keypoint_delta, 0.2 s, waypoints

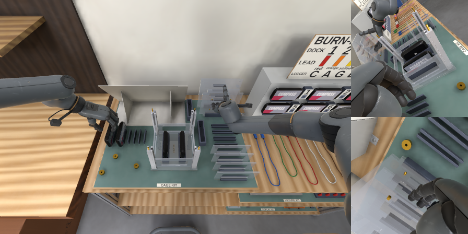R 246 601 613, 6 0 100, 0 100 0, 96, tips 17 -13 122, 29 106 123, 6 107 125, -18 107 121. L -290 562 386, 0 100 -1, -99 0 -17, 33, tips 16 -22 124, 26 -72 125, 6 -71 125, -15 -72 121. Base. Head -1 52. Camera 775, 0 78 62, 100 0 0

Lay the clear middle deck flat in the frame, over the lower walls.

R500499503t500500500i500500500m500500500r500500500 L500500500495499499504499500t500500500i500500500m500499500r500500500 B500500500
